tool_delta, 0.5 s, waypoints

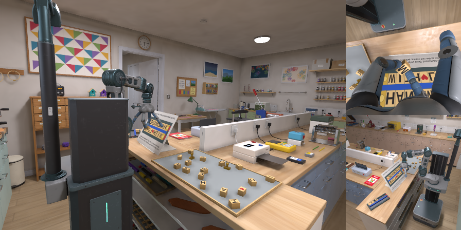R -180 232 1198, 0 100 0, 30 0 96, 20, tips 0 -20 158, 114 0 146, 0 20 158, -114 0 146. Base. Camera 417, 0 13 99, 100 -3 0

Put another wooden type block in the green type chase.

R500500500500500500485t500503499i500500500m500494498r500500500 B633500502
